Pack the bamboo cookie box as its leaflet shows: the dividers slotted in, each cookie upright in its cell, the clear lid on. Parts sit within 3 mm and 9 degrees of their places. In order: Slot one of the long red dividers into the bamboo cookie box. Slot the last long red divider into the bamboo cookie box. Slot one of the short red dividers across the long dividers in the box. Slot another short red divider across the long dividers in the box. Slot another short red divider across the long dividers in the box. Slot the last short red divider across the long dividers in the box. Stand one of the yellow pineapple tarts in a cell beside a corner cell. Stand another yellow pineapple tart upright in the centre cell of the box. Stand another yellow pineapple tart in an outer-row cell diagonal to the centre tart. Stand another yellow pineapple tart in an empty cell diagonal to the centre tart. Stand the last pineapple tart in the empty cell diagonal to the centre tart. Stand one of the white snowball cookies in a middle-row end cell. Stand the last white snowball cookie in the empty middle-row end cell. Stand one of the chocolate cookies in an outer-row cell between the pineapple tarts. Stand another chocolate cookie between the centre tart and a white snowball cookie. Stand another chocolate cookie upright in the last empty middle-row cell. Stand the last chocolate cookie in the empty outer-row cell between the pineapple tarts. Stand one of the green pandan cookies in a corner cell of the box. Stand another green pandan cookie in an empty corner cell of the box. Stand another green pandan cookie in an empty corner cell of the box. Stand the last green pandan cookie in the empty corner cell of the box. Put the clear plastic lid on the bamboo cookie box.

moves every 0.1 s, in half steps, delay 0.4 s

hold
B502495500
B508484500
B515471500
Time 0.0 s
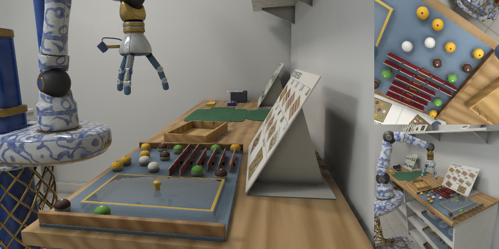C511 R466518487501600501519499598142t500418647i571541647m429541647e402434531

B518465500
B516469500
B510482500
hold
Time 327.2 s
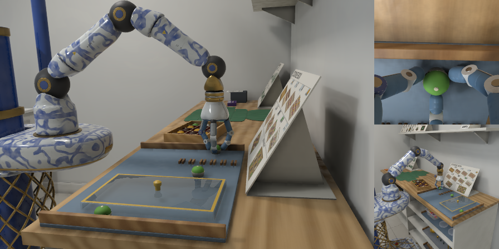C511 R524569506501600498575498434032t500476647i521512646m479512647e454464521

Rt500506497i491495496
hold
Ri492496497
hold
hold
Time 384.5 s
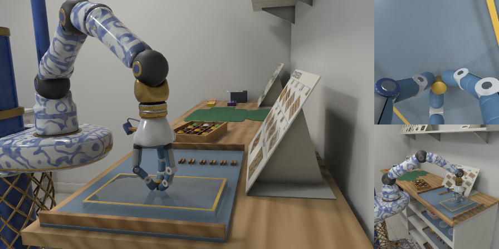C511 R484566423502600499595498532011t500489646i513508646m488507646e432469475

R500464506t500513494i484491491m516492491
R502462515t500514493i482490489m518490489
R506460527t500516491i480489487m520489487
R508462542500498500500t500516491i479488487
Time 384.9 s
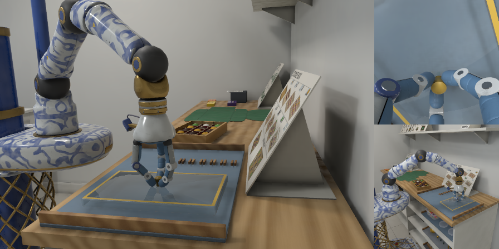C511 R484563423502600499595498532011t500489646i513508646m488507646e431467476

R510466552500494500500
R512476565500488500500i479488487m520489487
R514484574500482500500
R514492580501480501500
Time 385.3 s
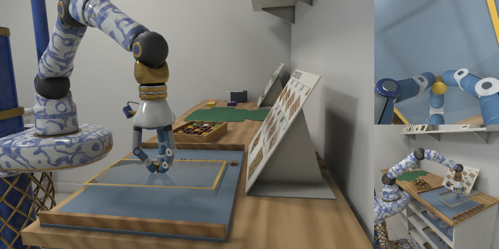C511 R485555427502600499595498533010t500490646i513508646m488507646e430461481

R514498577501478501500
R514502580501476501500
R514502583500476500500
R514500580500476500500
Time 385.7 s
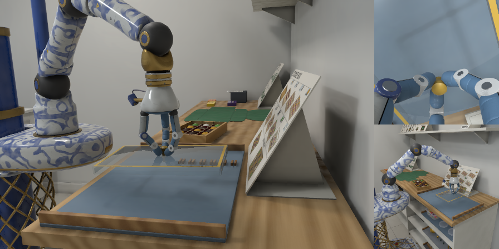C511 R488550441503600499591498542010t500490646i512508646m488507646e429454488

R517498580501476501500
R514498580501478501500
R513498581500478500500
R513498581500476500500
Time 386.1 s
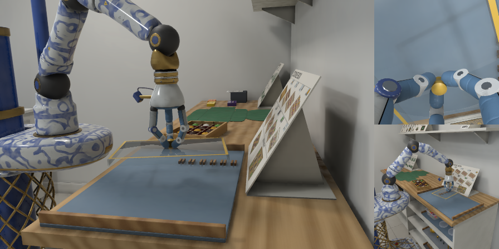C511 R490551458502600499583499556010t500490646i512508646m488507646e428449496

R515498581501476501500t500516491i480489487m521490487
R517500580501478501500
R515502579500478500500
R514500580500476500500m520491488
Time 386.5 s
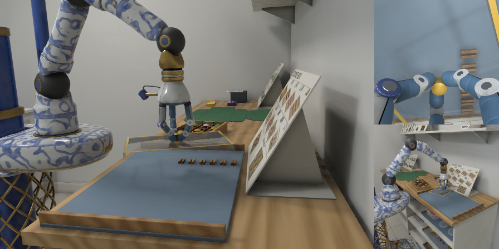C511 R493551475502600499572499570010t500490646i512508646m488507646e428446502

R513500581501476501500
R514500583503476500500
R515500581501476499500e508500515
R515498581500478500500
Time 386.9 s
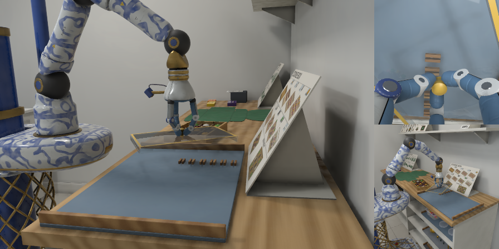C511 R496551492502600499559500581010t500490646i512508646m488507646e429445508

R513498581500478500500
R511498583500476500500
R510498582501476499500
R513500581503476500500
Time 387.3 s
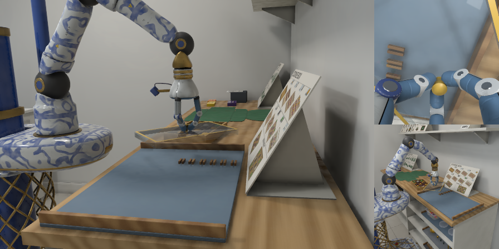C511 R499551509502600500544499590009t500490646i512508646m488507646e431445512

R513502581501476501500
R514500580500478500500
R514498580500478500500i479490488
R514498580500476500500
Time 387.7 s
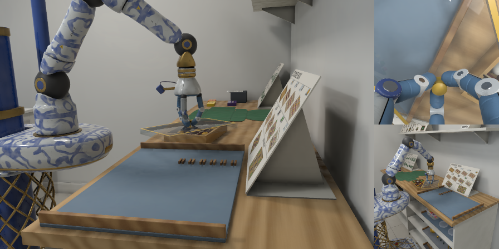C511 R502551526502600500528499596009t500490646i512508646m488507646e434446517

R512500579500476500500
R514500580501478499500
R514500577501478499500
R513500569500480500500m520492489
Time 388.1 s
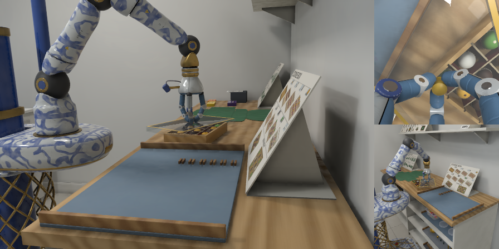C511 R505551543501600500512500599009t500491646i512508646m488507646e438448522

R513500563500482500500
R510502555501486499500
R507506549501488499500
R505510539501492499500
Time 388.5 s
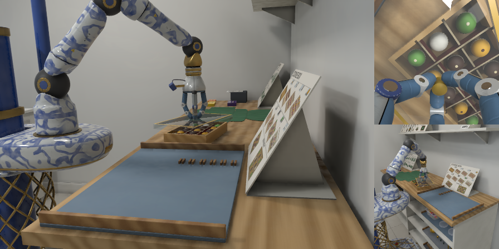C511 R507551559501600501495499600009t500491646i512508646m488507646e443452528

R504516531500494500500
R504514522
R502514515
R501510511
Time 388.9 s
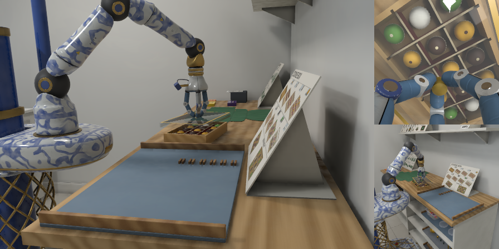C511 R509552570501600501485499599009t500491646i512508646m488508646e447455533

R502506507
hold
hold
hold
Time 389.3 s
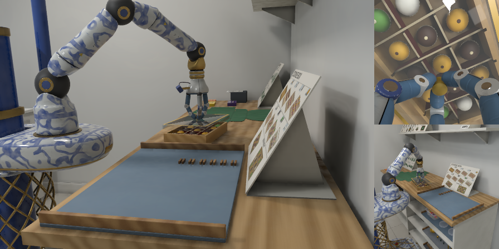C511 R510556575501600501483500599009t500491646i512508646m488508646e449458535

R497500500500498500500
Ri479491488m520493489
R496502499501498501500
R496504499
R497506497503498500500
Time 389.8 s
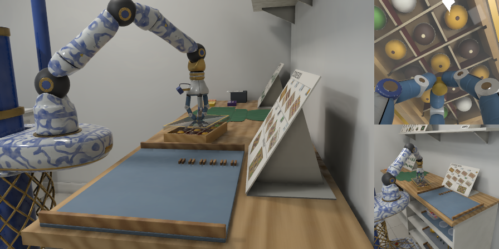C511 R510556575501600501483499599009t500491646i512508646m488508646e450458535

R499506499
R499504499500498500500
R499504499
hold
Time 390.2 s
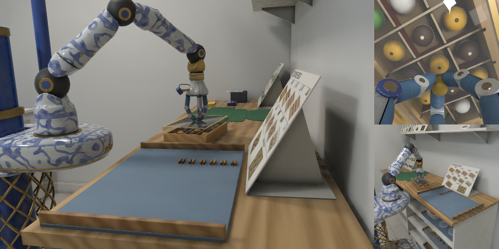C511 R510557575501600502482499598009t500491645i512509646m488508646e450458534

hold
hold
hold
hold
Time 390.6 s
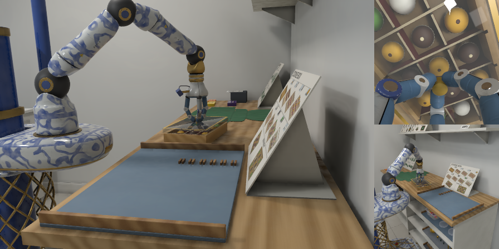C511 R509558575501600502481498598009t500491645i512509646m488508646e450458534

R499500501500502500500
hold
R501502501
hold
R500502500
R500502500
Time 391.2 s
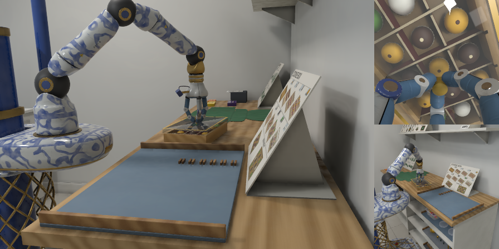C511 R509559575501600502482498598009t500491645i512509646m488508646e450458534

R500504500
hold
R499502501
R499504501t499515491m521494489
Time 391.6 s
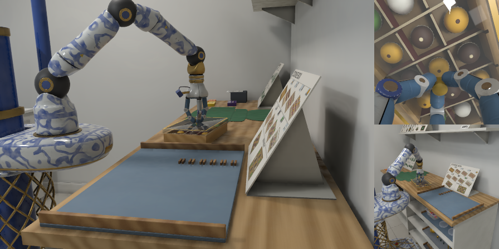C511 R509559575501600502482498598009t500491645i512509646m488508646e450459535

R500506500
R500504500
R500504500
R500504500
